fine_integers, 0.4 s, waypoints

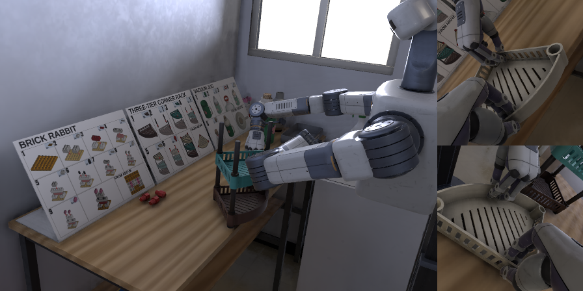R 569 -335 25, -1 0 -100, -36 93 0, 0, tips 15 40 124, 23 53 125, 6 53 125, -10 40 59, -21 40 54. L 435 -246 25, 0 0 -100, -91 40 0, 0, tips 14 -40 124, 23 -54 126, 5 -54 125, -10 -41 58, -22 -40 53. Camera 32 1022 659, 44 -82 -36, -87 -49 6
56860,-33494,2540,5764,-30818,22,0,1499,4028,12385,2269,5257,12538,630,5251,12490,-972,4024,5873,-2134,3989,5354,43512,-24562,2453,17127,-26314,45,0,1437,-4038,12444,2297,-5357,12620,511,-5393,12479,-984,-4053,5794,-2157,-4027,5272

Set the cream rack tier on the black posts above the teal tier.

56860,-33519,4948,5750,-30832,46,0,1958,7438,10590,1934,3542,11706,431,3591,11540,-971,4175,5587,-2147,4143,5087,43554,-24503,4955,17117,-26329,30,0,2020,-7642,10472,1888,-3293,11636,522,-3856,11523,-985,-4167,5654,-2136,-4074,5190
